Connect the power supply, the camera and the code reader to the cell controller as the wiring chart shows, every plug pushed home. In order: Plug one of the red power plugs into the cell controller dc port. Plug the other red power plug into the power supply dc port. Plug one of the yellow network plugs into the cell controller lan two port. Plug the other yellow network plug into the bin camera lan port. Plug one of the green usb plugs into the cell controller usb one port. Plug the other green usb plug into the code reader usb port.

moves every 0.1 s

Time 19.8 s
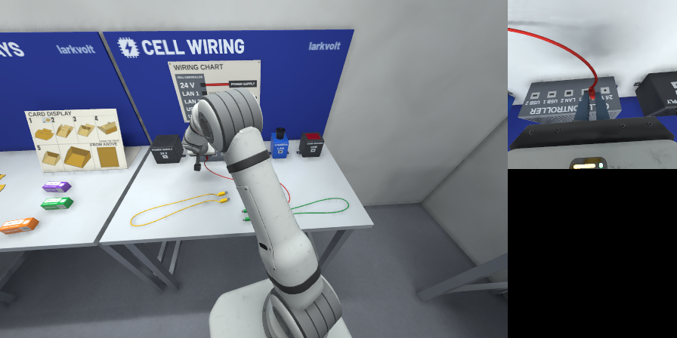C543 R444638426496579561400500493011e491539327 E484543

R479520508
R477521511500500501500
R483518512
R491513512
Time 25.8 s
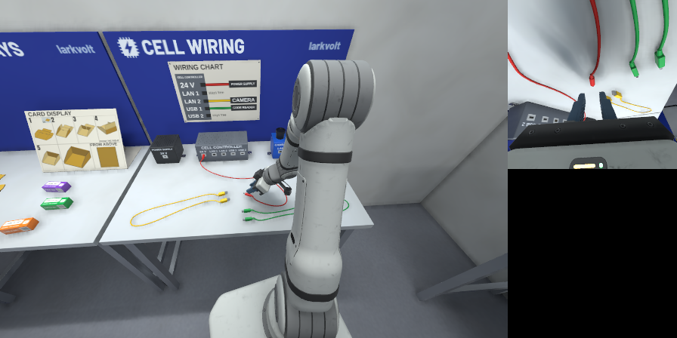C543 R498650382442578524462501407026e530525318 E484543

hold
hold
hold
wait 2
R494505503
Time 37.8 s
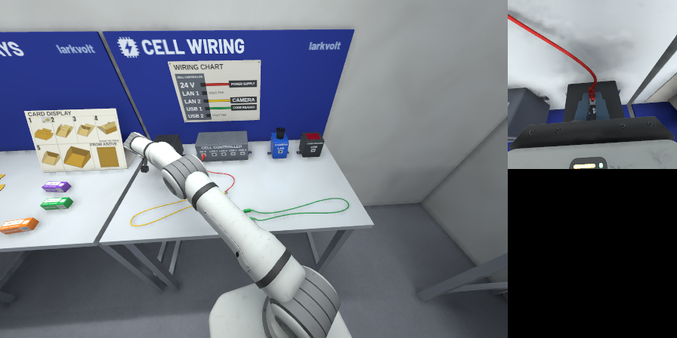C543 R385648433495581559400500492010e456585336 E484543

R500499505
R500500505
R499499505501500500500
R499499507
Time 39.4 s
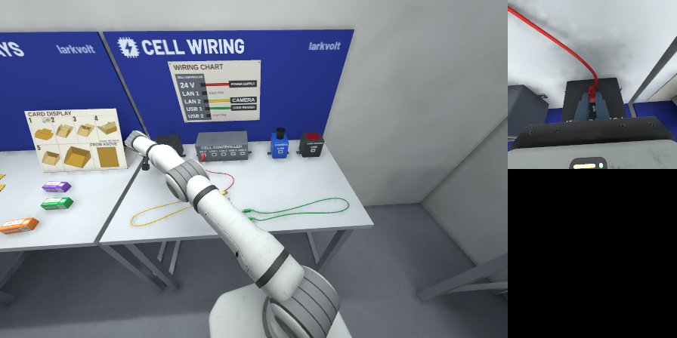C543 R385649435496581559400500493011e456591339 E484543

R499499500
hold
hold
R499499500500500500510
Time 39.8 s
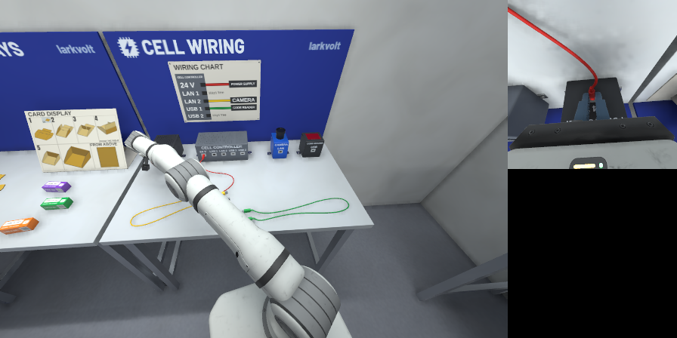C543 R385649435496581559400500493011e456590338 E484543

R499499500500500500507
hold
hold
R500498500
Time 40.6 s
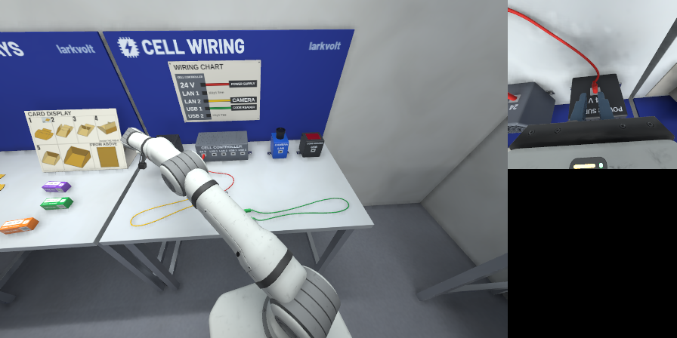C543 R389642430499581559400500498024e457581335 E484543

R543489468501519500500
R553500466501524500500
R559508466501526499500
R560508466501527499500
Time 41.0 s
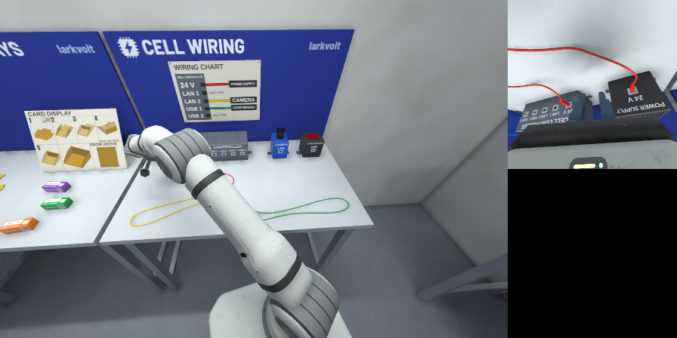C543 R410641417517579558404499530024e464560327 E484543

R559507465501528499500
R559508464501528498503
R560508464500528498500
R559508464500528498504
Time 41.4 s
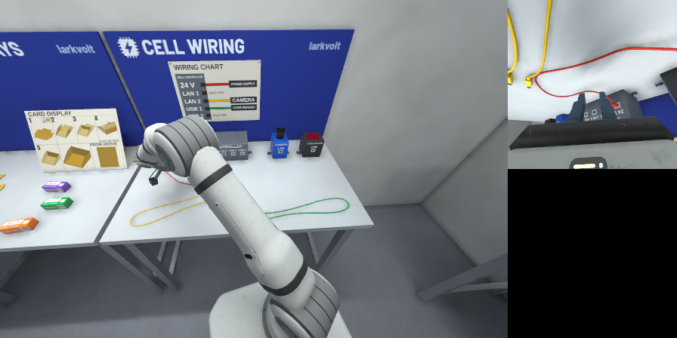C543 R434645402539579548422499563028e470550323 E484543

R559507465500528498500
R557508464501527498500
R554507466500525498500
R547507469500523499500
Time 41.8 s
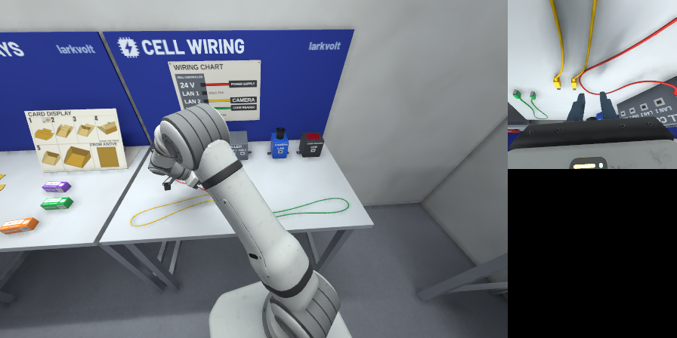C543 R456647388555577532449500586028e476544320 E484543

R536505477500518499500
R524504484500512499500
R512501492500507499500
R505501497
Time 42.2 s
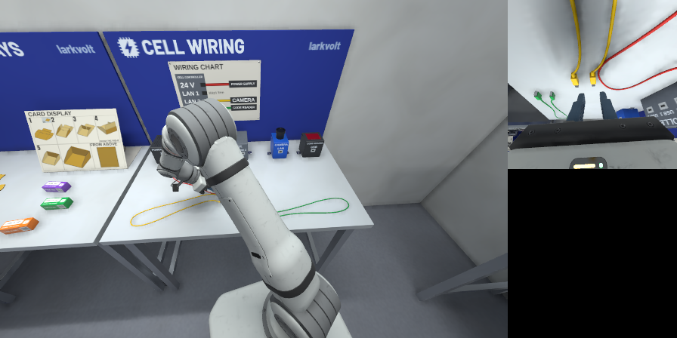C543 R464649383559577524463500593028e479541320 E484543

hold
hold
R502506502499500500495
R503513505499500500491
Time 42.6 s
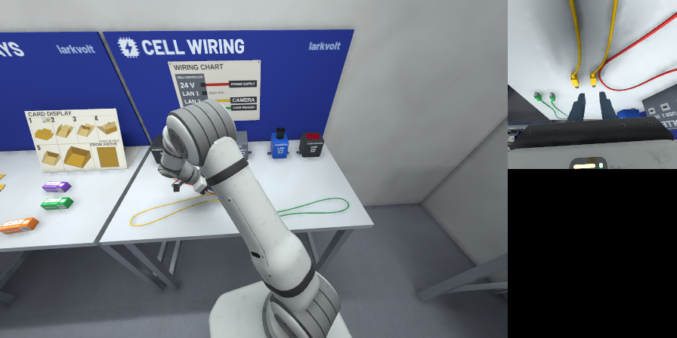C543 R465651383560577523463501593021e479542321 E484543

R504518506
R503518504
R501515501
R500512500
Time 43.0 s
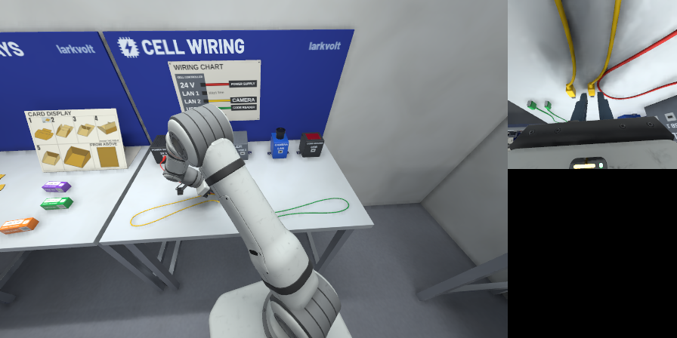C543 R466657384560577523463501593019e477545324 E484543

R500507500
hold
hold
R500499500500500500481
hold
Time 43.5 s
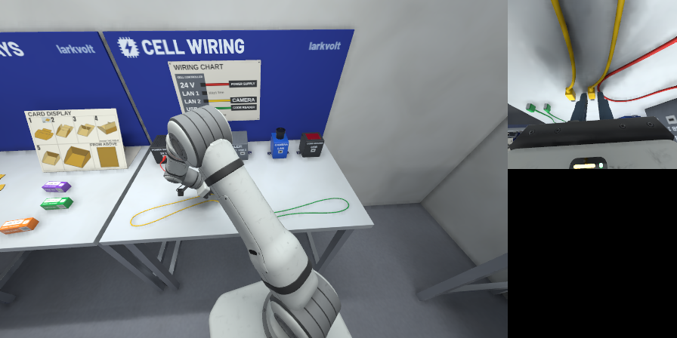C543 R466659385560577523463501593014e476546325 E484543

hold
hold
hold
hold
R500489502500499500500
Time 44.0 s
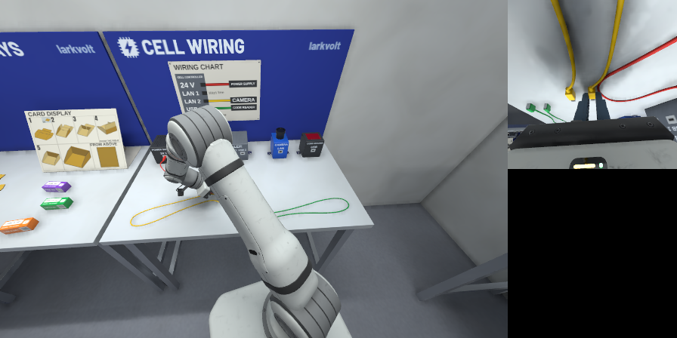C543 R466658385560577523463501593012e476546325 E484543

R501476505501498501500
R501462511504495505500
R502458516506492509500
R501469521507489517500
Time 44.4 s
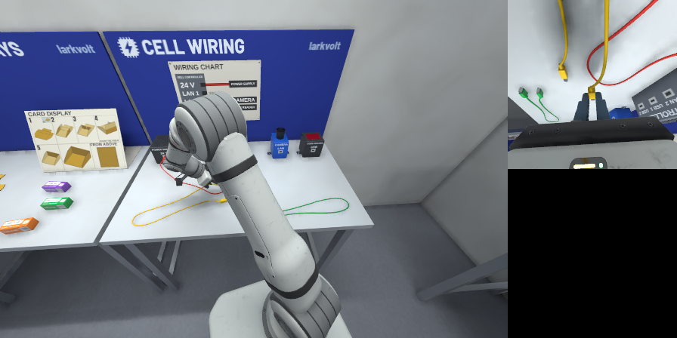C543 R466644390550580532456492589012e484538320 E484543

R499485525507488523500
R498495525507487526500
R497497523507486526500
R497496521508486526500
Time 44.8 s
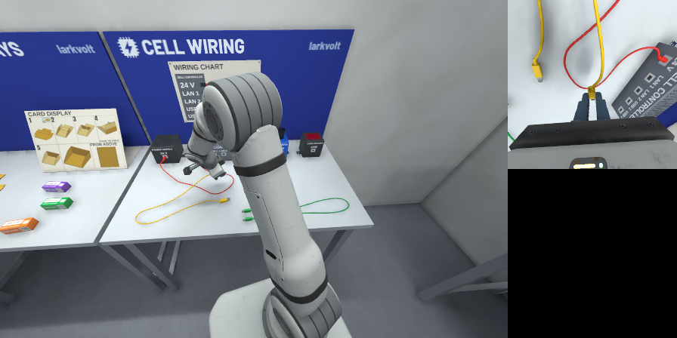C543 R465641400513588546447466578012e497529315 E484543

R496495520508486526500
R497496517508488522500
R498496513507491518500
R498497512506493515500
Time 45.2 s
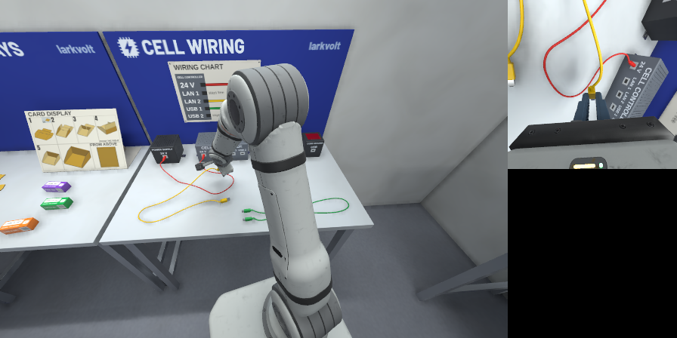C543 R464639406480581555450444565012e506526315 E484543

R498496514507492517500
R497495517509490521500
R498493518511488525500
R498490519512488526500
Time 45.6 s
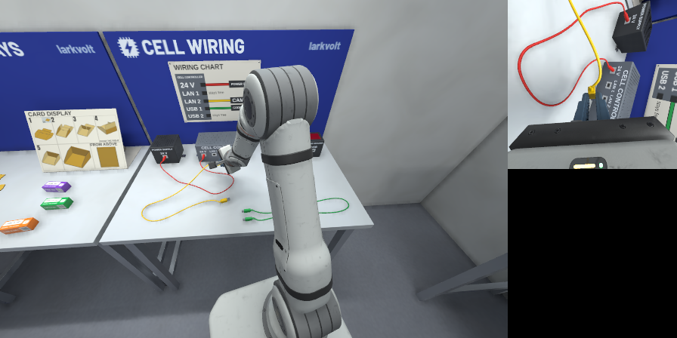C543 R463637413450563559462422550012e511528320 E484543

R499490520513489526500
R499489521514490525500
R500490521515491524500
R501490520515492523500
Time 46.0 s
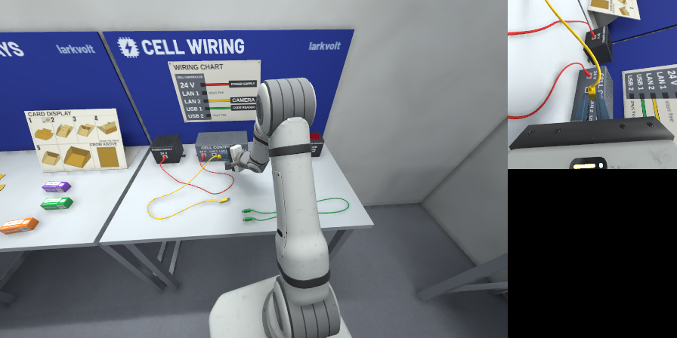C543 R463633421425530560486406530012e516536334 E484543

R502491518513493519500
R502493514510495514500
R501495508507497508500
hold
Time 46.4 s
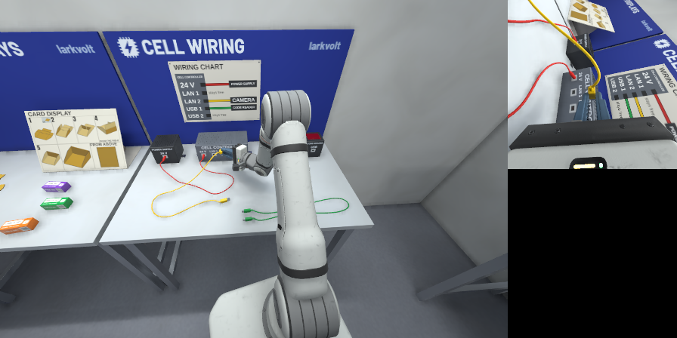C543 R464630426418509557501401517012e518545344 E484543

hold
hold
hold
R500511503
R500523506
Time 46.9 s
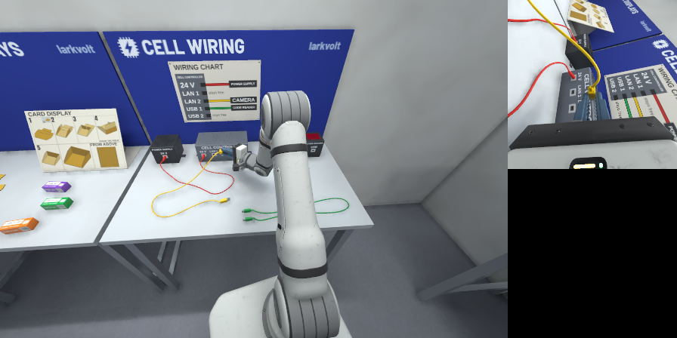C543 R464632426418509557501401517012e518546346 E484543

R500535510500501501500
R499538511
R499531512500501500500
R500520512
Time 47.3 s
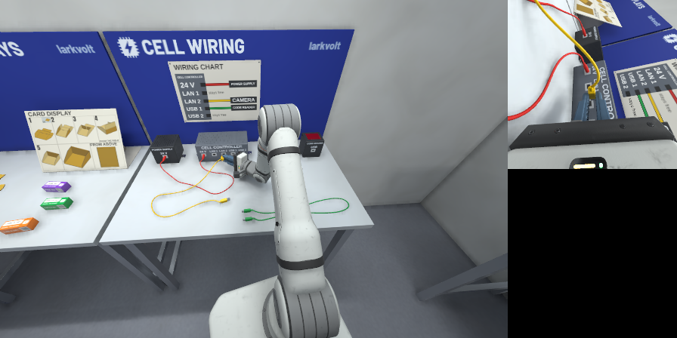C543 R464646430419508558502401517012e517557354 E484543

R500509508
hold
hold
hold
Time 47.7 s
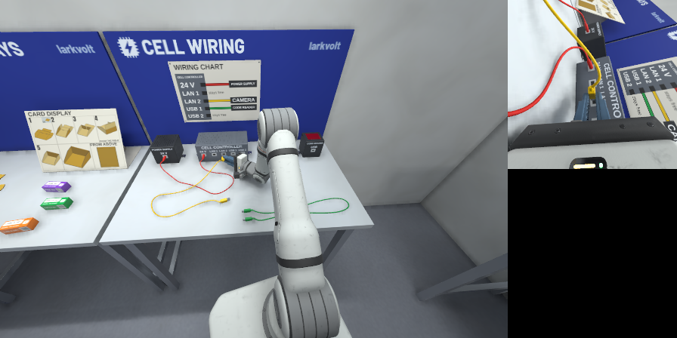C543 R464648433419509558501401517012e517560356 E484543

R500500503
R500500507
R500500509
R500500509
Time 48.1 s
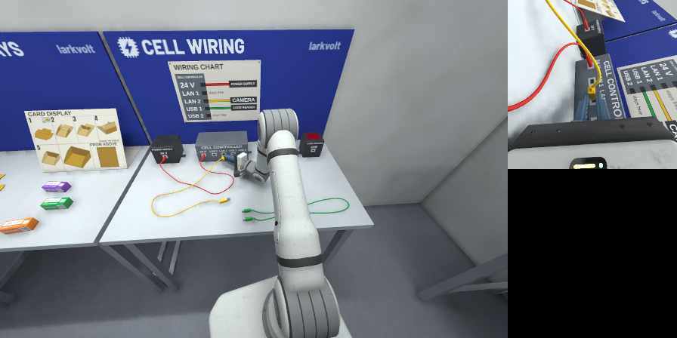C543 R464648435419509558501401517012e517561357 E484543

R500499508
R500499506
R500500505501501500500
R500500504503501500500
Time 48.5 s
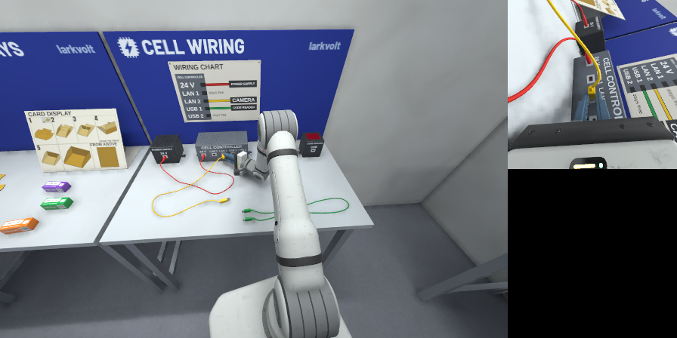C543 R463648438419508559501401516012e517562358 E484543

R499500505504501500500
R500500505504501500500
R500500506504501501500
R500499508504501501500
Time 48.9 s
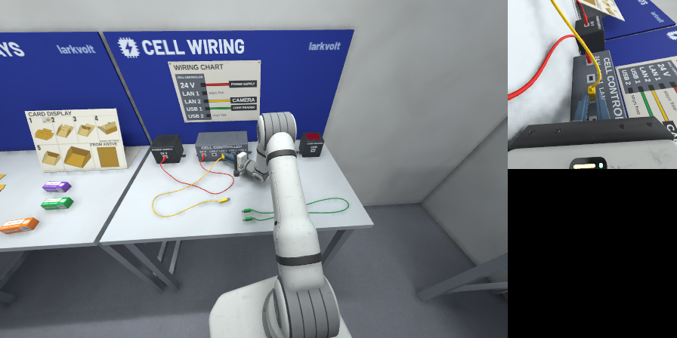C543 R463649439419506559501401511012e516564359 E484543

R500499509503501500500
R500499509
R500499508
hold
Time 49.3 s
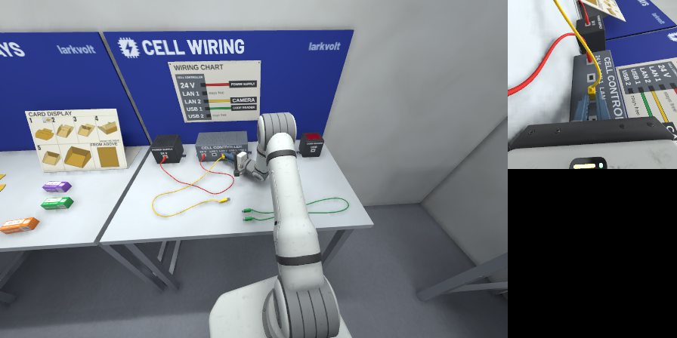C543 R463649440419506559500401510012e516564360 E484543

hold
R500499504502501501510
R501499501501500501500
hold
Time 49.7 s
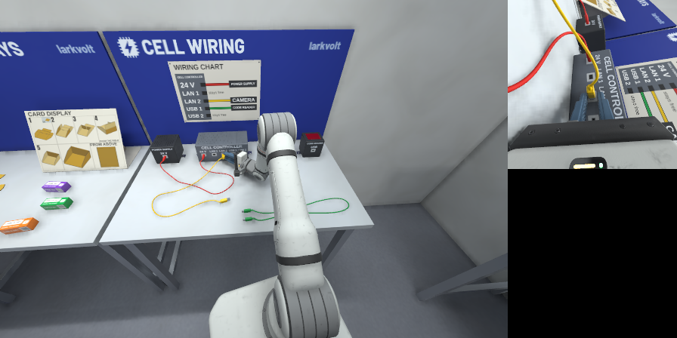C543 R464649439419506558500400510022e517564359 E484543

R500499498501500501500
hold
R500500499501500499500
R498501497504500493500
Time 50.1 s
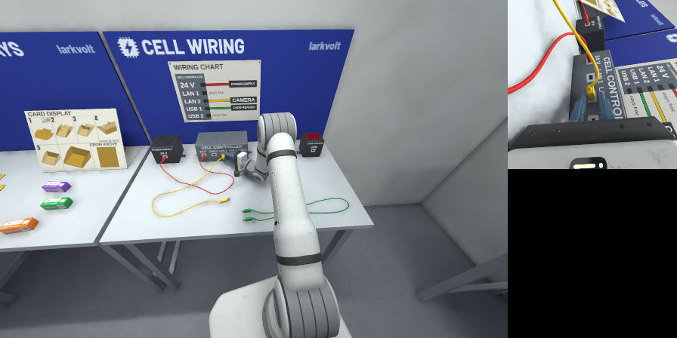C543 R463649439419505559499400508022e517564359 E484543

R497502494508500486500
R496501488507500483500
R496501484503500483500
R496500484501500484500
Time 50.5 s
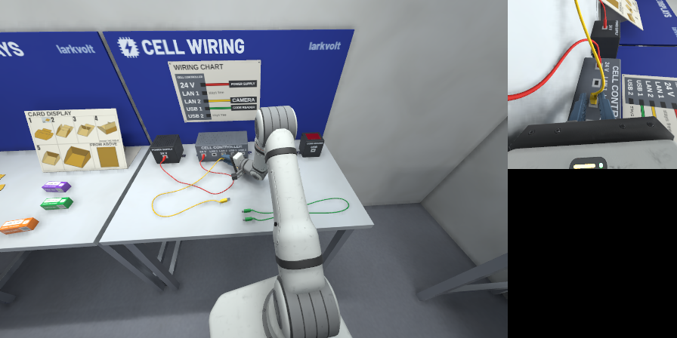C543 R462649434422519560477403500022e515558355 E484543

R497500487501499485500
R498500493500499490500
R500500497
hold
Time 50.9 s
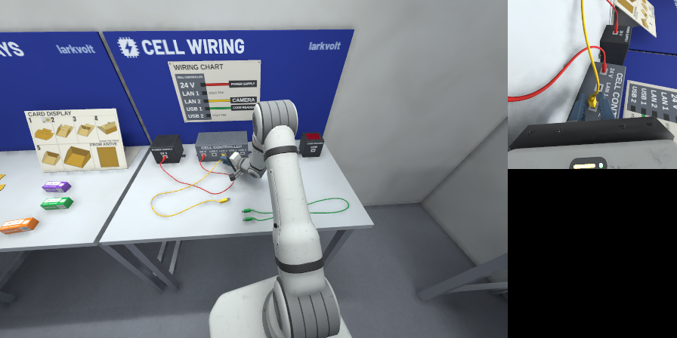C543 R461649432424528559466406500022e514553350 E484543

hold
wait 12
R499500500500500500493
R497501500
R495502499500500500487
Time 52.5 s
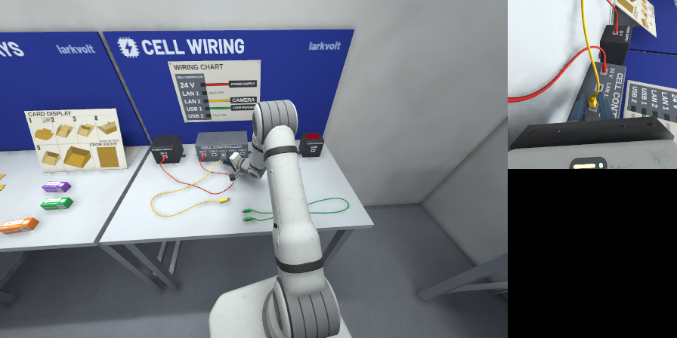C543 R461650432424528559466406500020e514553351 E484543

R496502499
hold
hold
R499499501
R499499503
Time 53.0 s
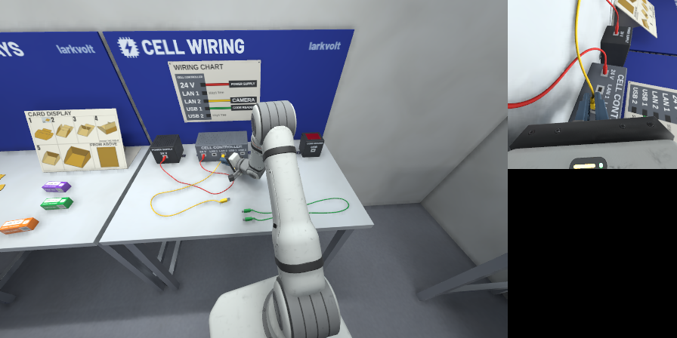C543 R460650432424528559466406500008e513553351 E484543

R499499505
R500499506
R502498507
R503498507
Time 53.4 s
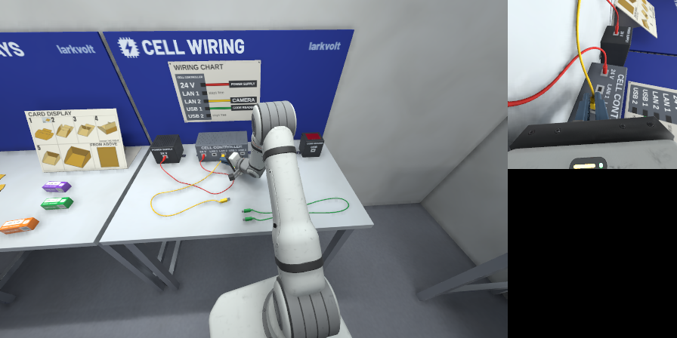C543 R460650433424528558466406500008e513554351 E484543

R503498509
R502499510
R502499512
R501499513
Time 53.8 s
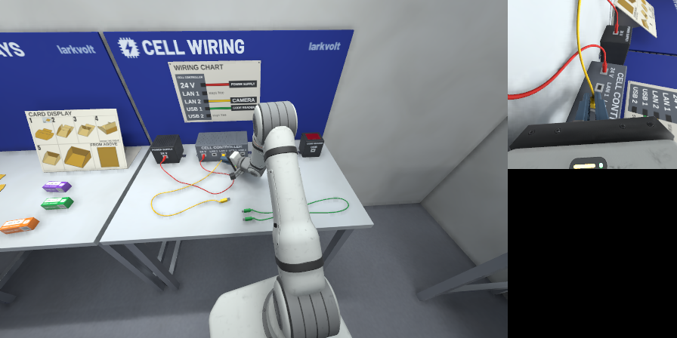C543 R461650434424528558466406500008e514554352 E484543

R500499511
R500499510
hold
hold
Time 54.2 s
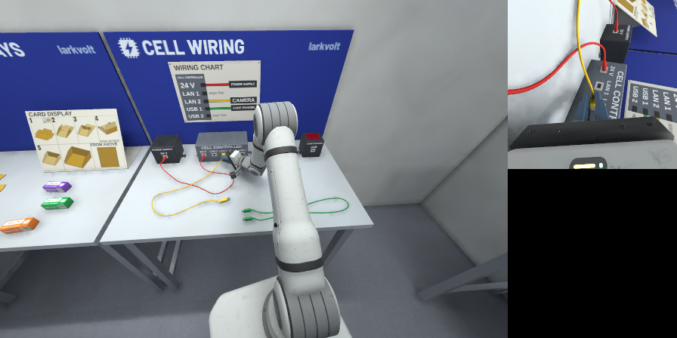C543 R461649435423528558466406500008e514554353 E484543

R500500503
R500500498501502500511
R499500497
R499500498
